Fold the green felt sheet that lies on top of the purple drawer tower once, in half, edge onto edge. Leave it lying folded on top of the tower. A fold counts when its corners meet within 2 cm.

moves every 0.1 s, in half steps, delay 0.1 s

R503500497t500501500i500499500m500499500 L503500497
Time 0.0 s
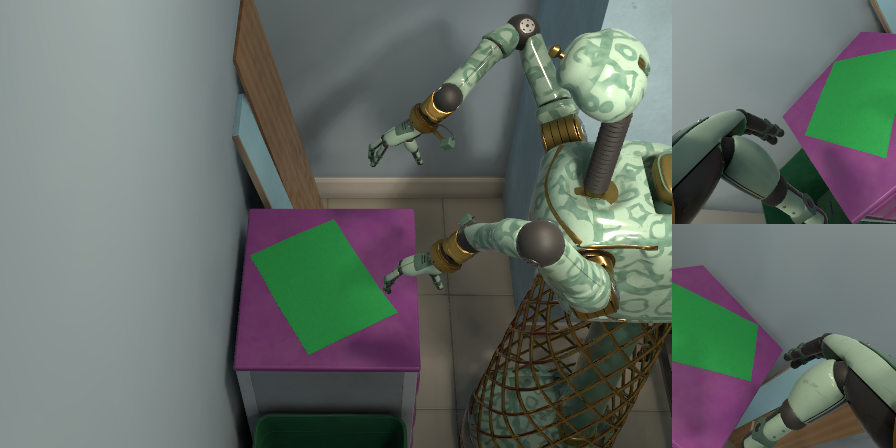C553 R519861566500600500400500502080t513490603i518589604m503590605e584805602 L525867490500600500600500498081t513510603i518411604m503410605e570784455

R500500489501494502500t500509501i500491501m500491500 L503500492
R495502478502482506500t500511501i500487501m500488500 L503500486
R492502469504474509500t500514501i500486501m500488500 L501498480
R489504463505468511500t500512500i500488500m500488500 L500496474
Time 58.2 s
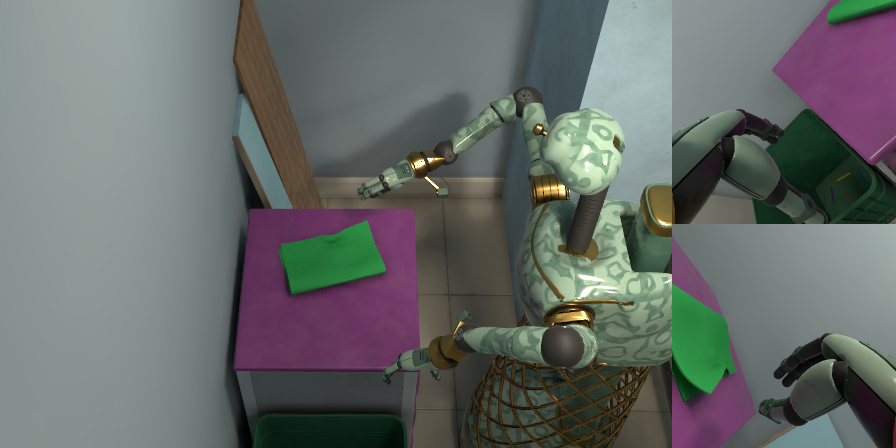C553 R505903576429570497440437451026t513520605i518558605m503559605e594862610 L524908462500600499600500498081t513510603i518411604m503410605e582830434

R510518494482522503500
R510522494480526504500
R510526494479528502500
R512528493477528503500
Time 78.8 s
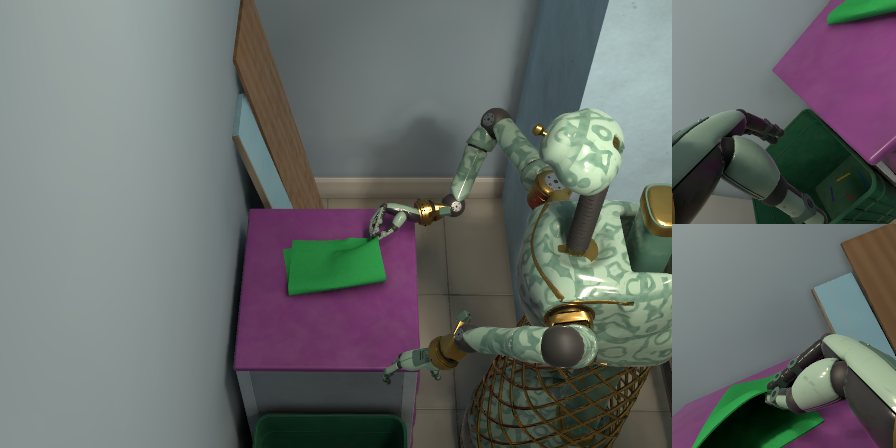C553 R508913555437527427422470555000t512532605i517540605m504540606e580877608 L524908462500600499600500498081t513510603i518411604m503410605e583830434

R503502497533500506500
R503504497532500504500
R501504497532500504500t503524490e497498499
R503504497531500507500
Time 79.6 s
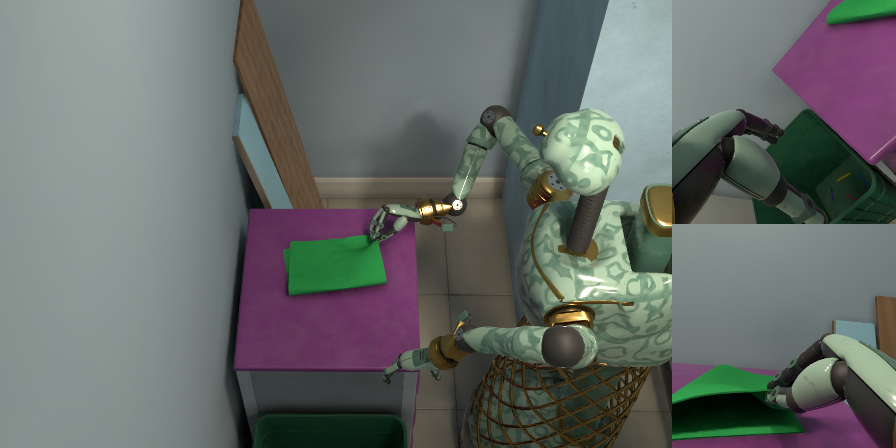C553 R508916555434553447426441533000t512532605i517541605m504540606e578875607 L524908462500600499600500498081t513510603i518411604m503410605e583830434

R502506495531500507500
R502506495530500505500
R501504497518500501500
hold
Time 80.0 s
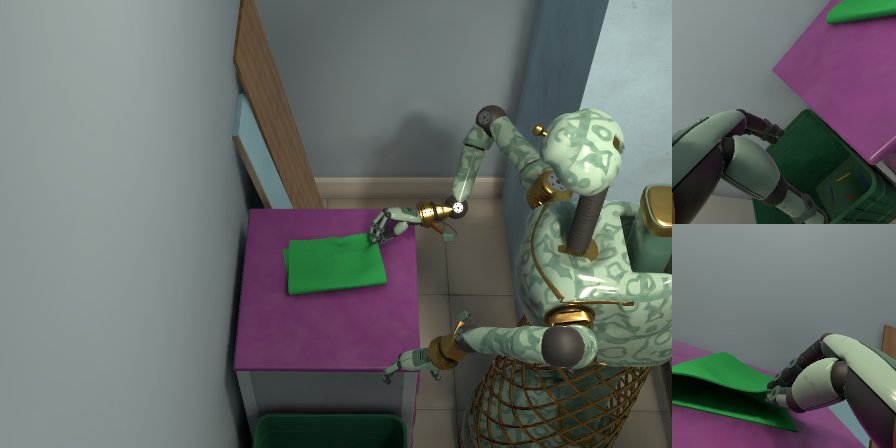C553 R508918555432561460429432519000t512533605i517541605m504540606e575873605 L524908462500600499600500498081t513510603i518411604m503410605e583830434

hold
R499494498492496501500
R495490498487490499500
R491494495490488497500
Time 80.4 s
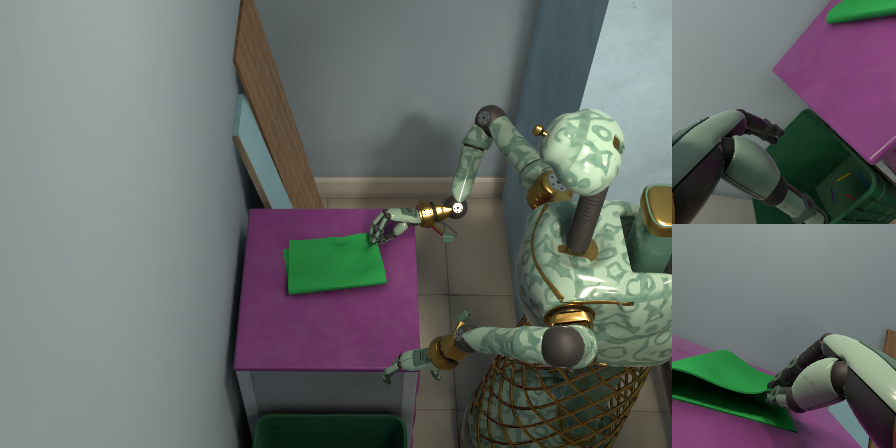C553 R508917555433560457428433519000t512533605i517541605m504540606e577873606 L524908462500600500600500498081t513510603i518411604m503410605e583830434

R491498493498490501500
R493504492508492503500
R495506493512494504500
R498504496
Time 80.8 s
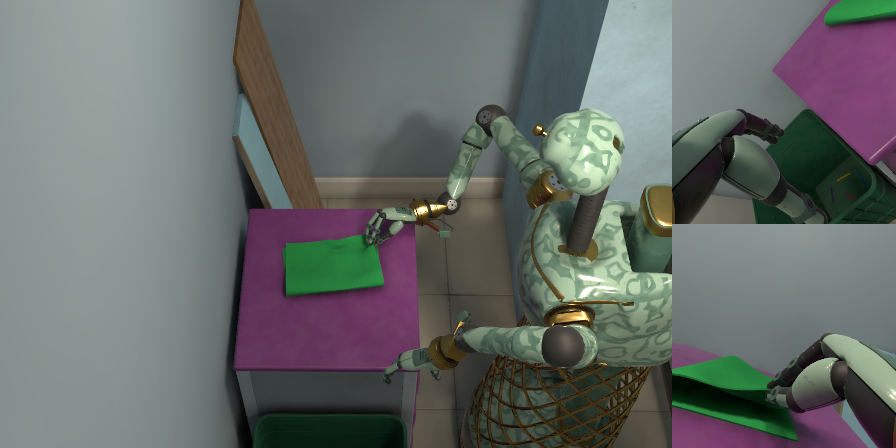C553 R505917553436560452427433513000t513533605i517541605m504540606e575873605 L524908462500600500600500498081t513510603i518411604m503410605e583830434

R501502497503500501500
hold
hold
R503498497
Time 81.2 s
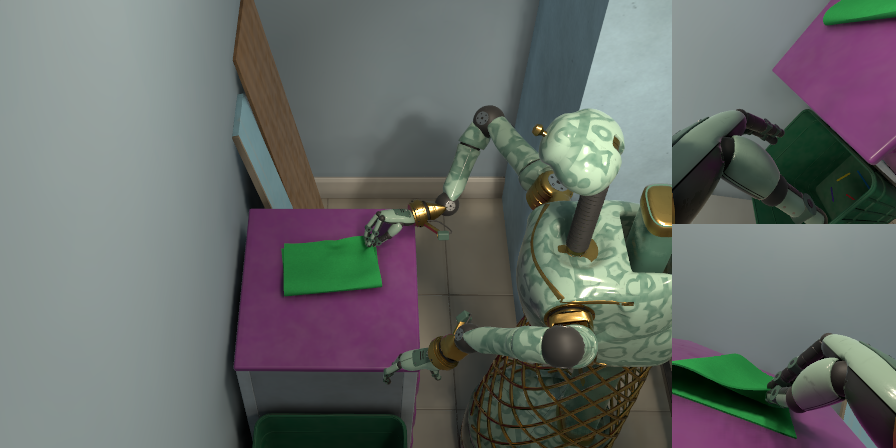C553 R505918553436561453428432511000t513533605i517541605m504540606e574873605 L524908462500600500600500498081t513510603i518411604m503410605e583830434

R504498494502500499500
Rt502516493i499492496m500497496
R501500497t501503498i500504500m499507499
Rt500493499i501513501m499513499
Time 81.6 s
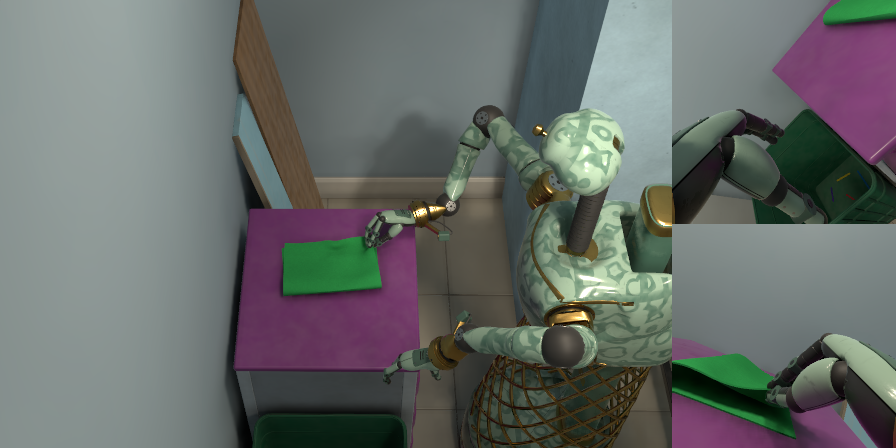C553 R505918552436561454427432511000t512533605i516542605m504541606e574873605 L524908462500600500600500498081t513510603i518411604m503410605e583830434

Rt501491500i502512500m500513500
Rt500490500i501510499m500509500
Rt500495500i500504499m500503500
Rt500499500i500501500
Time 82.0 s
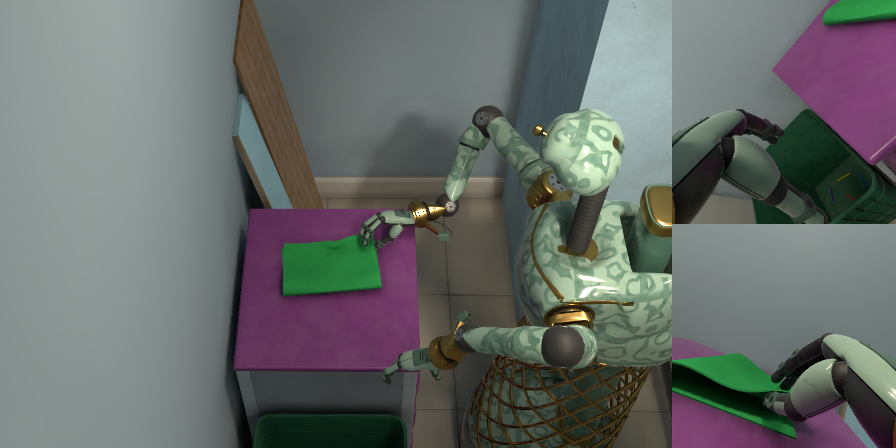C553 R505918552436561454427432511016t513525604i518554605m504554605e574873605 L524908462500600500600500498081t513510603i518411604m503410605e583830434

R504498500t500495500i500504500m500504500
R513498501t500493500i500506500m500507500
R523496504t500495500i500504500m500505500
R530490505509500501500t500492500i500508500m500508500
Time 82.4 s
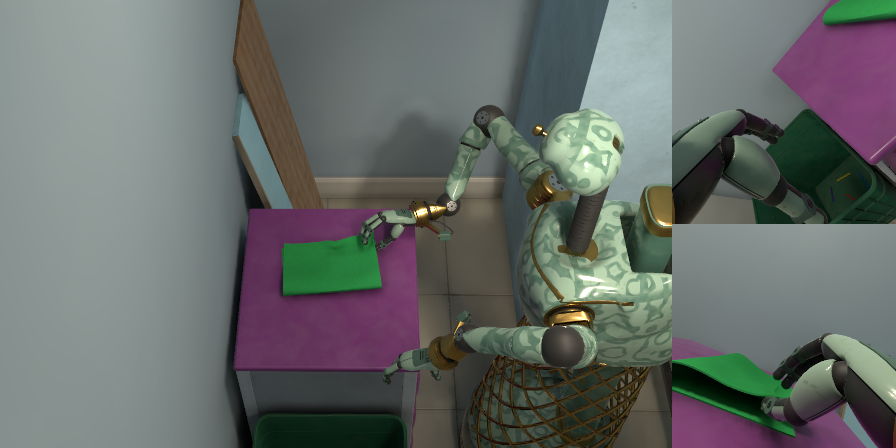C553 R507918553436561454427432511026t513520604i518559605m503559605e576873606 L524908462500600500600500498081t513510603i518411604m503410605e583830434

R533484508519500499500t500496500i500504500m500504500
R534476514526500494500t500488500i500512500m500512500
R532470519529500491500t500482500i500517500m500517500e571500521
R521470520523500488500t500477500i500523500m500524500e564514515
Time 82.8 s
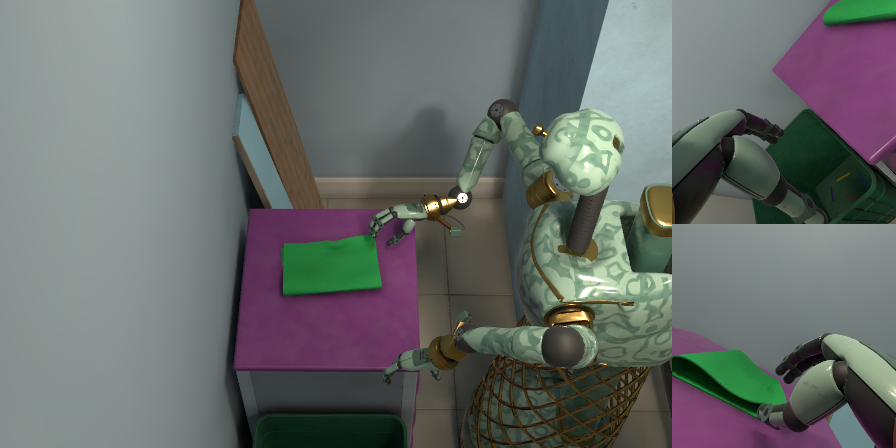C553 R514914556438570464425433500043t512512604i518568605m503568605e589872610 L524908462500600500600500498081t513510603i518411604m503410605e583830434

R508474519517500489500t500481499i500517499m500519500e549524508
R502474521517502489500i500509499e539542506
R503472523517502489500i500503499e535552501
R504468531515500485500m500501500
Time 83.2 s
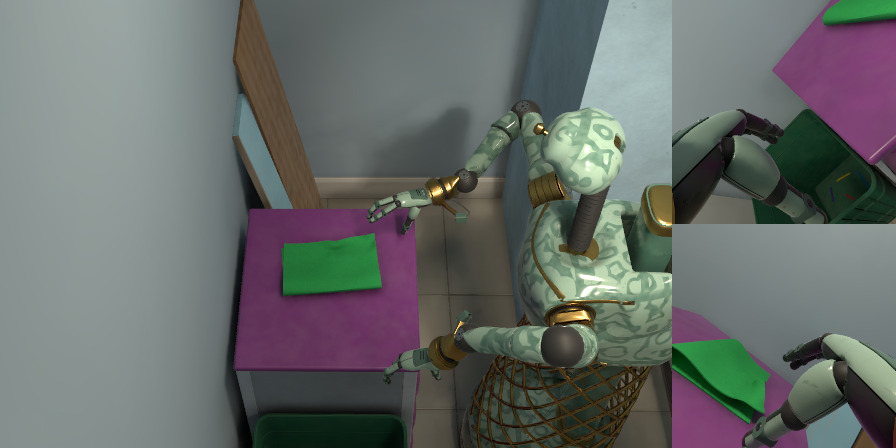C553 R515908561444579475420441493080t512490603i518587605m503589605e599881612 L524908462500600500600500498081t513510603i518411604m503410605e582830435

R501464540517500482500
R501464551520502481500
R500460558520502479500
R500464554517502482500
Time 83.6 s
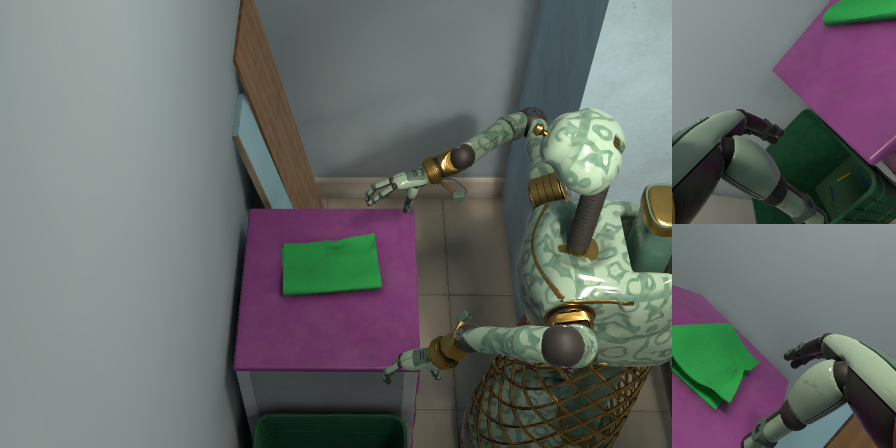C553 R515900572455588487413454486080t512489603i518589604m503590605e600881612 L524908462500600499600500498081t513510603i518411604m503410605e582830435

R500472543512502487500
R502484525508502493500
hold
hold
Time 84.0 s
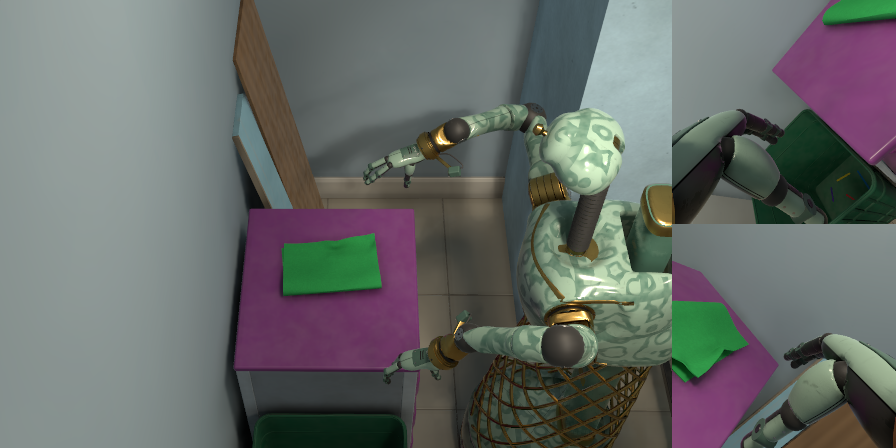C553 R515895580463593494409462484080t512489603i518590604m503590605e599879612 L524908462500600499600500498081t513510603i518411604m503410605e582830435

hold
hold
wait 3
R498506490506492500500t500506501i500493501m500493500
R495512483514486498500t500512501i500488501m500488500
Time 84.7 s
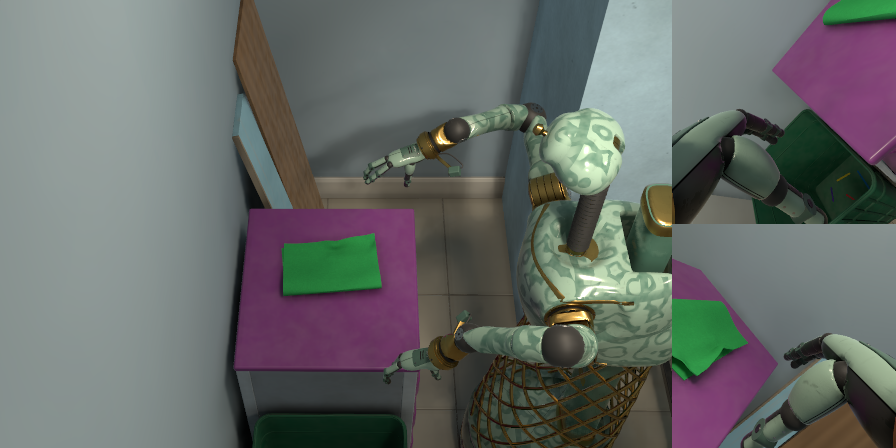C553 R515895580463593494409462483080t512490603i518589604m503590605e599878612 L524908462500600499600500498081t513510603i518411604m503410605e582830435

R493518477519482499500t500514501i500486501m500489500
R489520474519478499500t500513500i500488500m500489500
R488520470521476498500t500512500i500488500m500488500
R486518467521476498500t500506500i500490500m500488500
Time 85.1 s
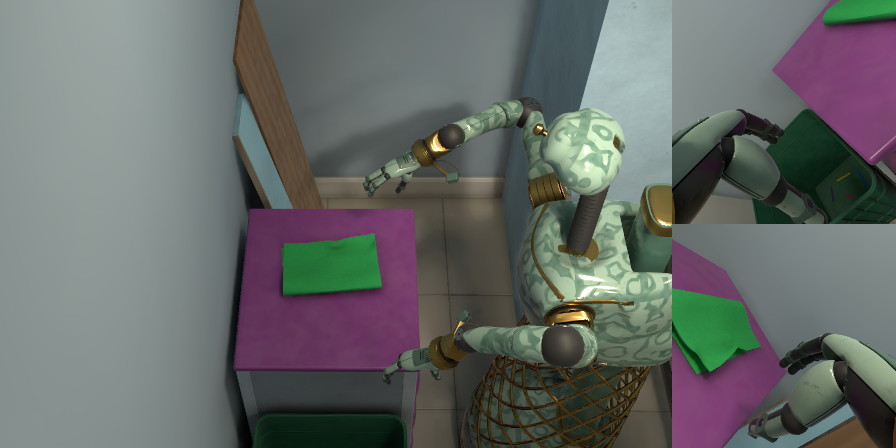C553 R513900575464593502412468464056t513505605i518573605m503576606e594870611 L524908462500600499600500498081t513510603i518411604m503410605e582830435

R486518465521476498500t500506500i500495500m500495500
R484518461522476500500t500505500i500497500m500495500e456466483
R481518458522478500500t500505500i500497500m500499500
R480520456521478498500t500502500i500499500m500497500
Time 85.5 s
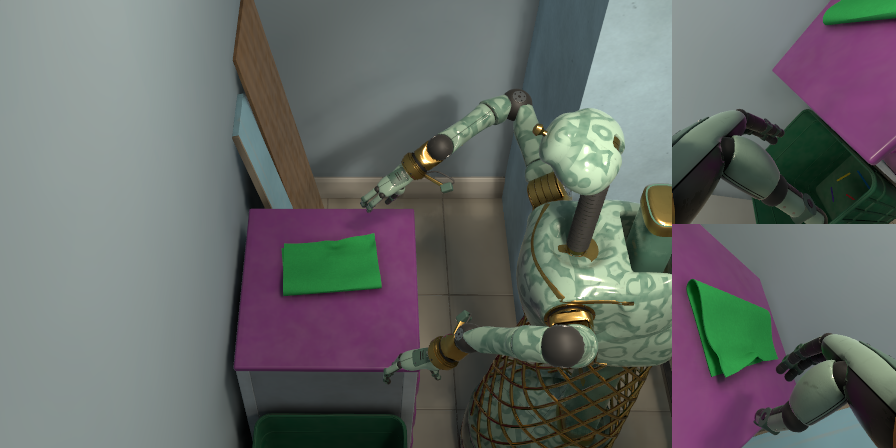C553 R509904567465593511420477444041t513513605i518565605m503566606e585862607 L524908462500600499600500498081t513510603i518411604m503410605e582830435

R479520454519478499500t500505499i500496499m500497499
R482522456517480500500t501500500i500501500m500499500
R484528461515482500500t500499500i500501500
R486536467513484501500
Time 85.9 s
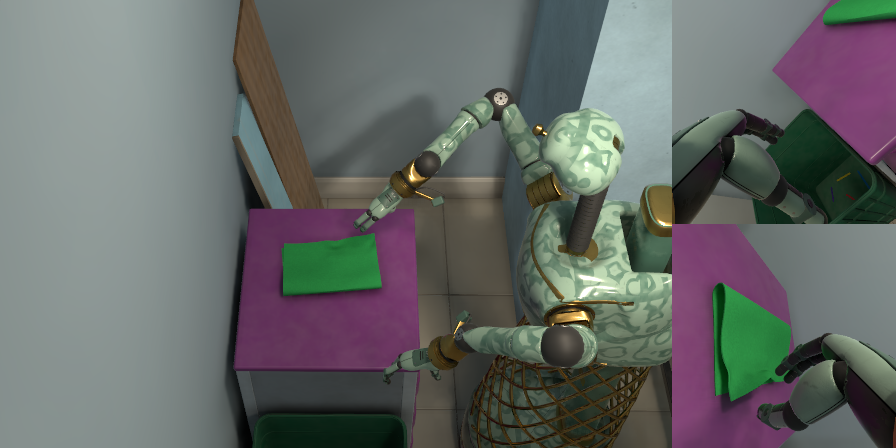C553 R504909558463591519430487429035t513516604i518563605m503564605e574856600 L524908462500600499600500498081t513510603i518411604m503410605e583830435

R494544479509490501500
R501546491504494500500
R504538498
R503526503
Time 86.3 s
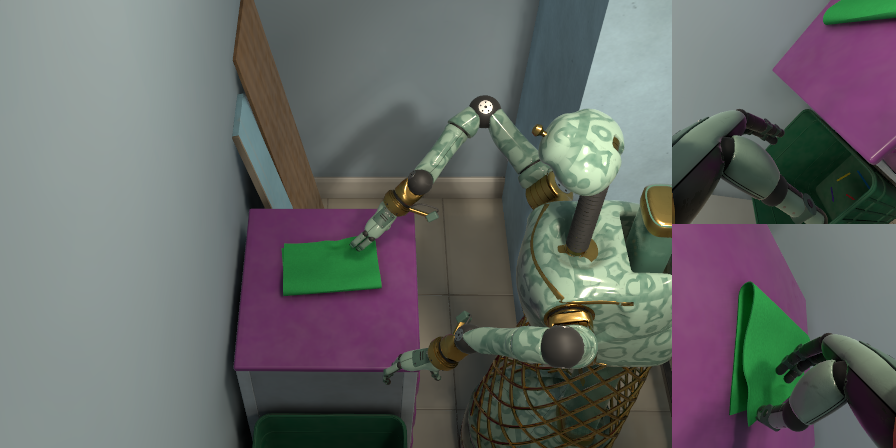C553 R502919554462590522436492424038t513514604i518564605m503565606e569860598 L524908462500600500600500498081t513510603i518411604m503410605e583830434

R503512501500500500500
hold
R502500499
hold
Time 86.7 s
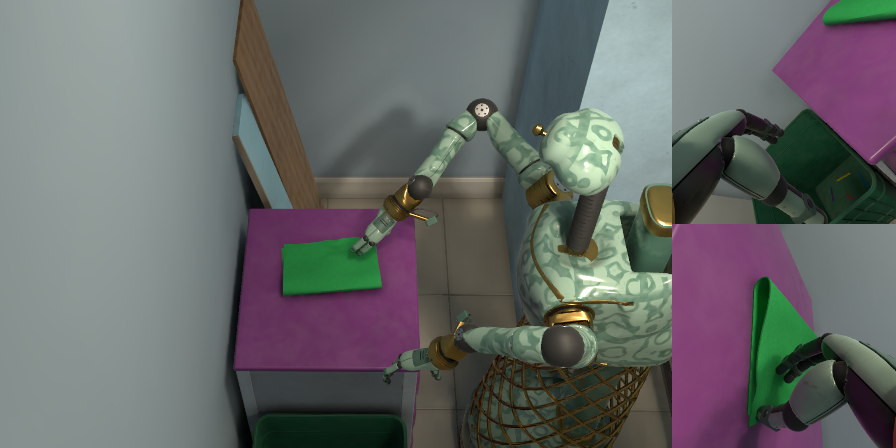C553 R502921555462590522436492424038t513514604i518564605m503565606e569861598 L524908462500600500600500498081t513510603i518411604m503410605e583830434

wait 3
R503498501
hold
R502500499
hold
hold
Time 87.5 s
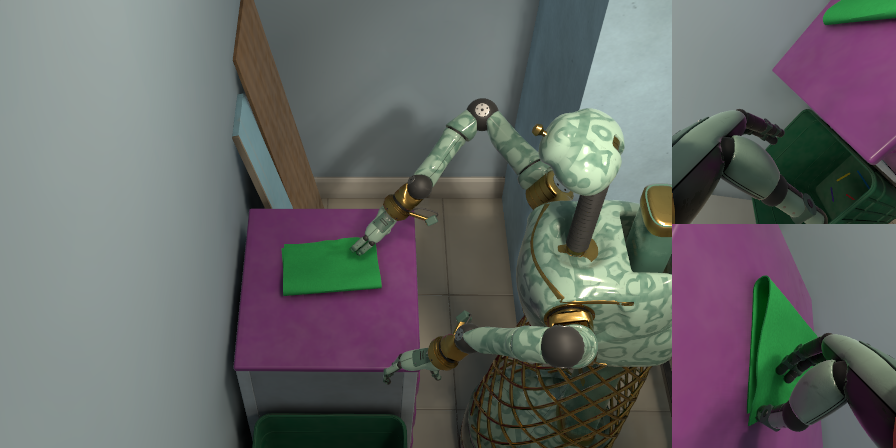C553 R502921555462590522436492424038t513514604i518564605m503565606e569861598 L524908462500600500600500498081t513510603i518411604m503410605e583830434

R502502499504500498500
R502504499507500497500
R502506499506500498500
R504506498
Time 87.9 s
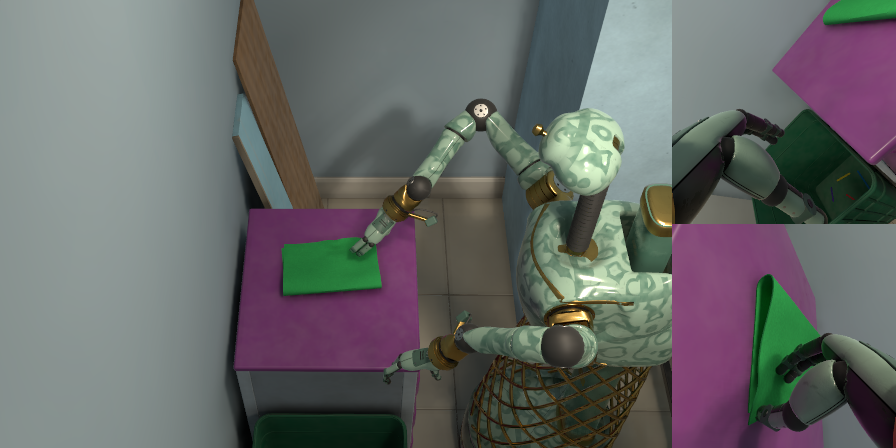C553 R502922555463590525436495423038t513514604i518564605m503565606e567860597 L524908462500600500600500498081t513510603i518411604m503410605e583830434

R504504498t500504500i500497500m500498500
R499504498t501512498i500492499m500496499
R498504496t502519496i500487498m500493498
R498506496t502520495i500486497m500492498
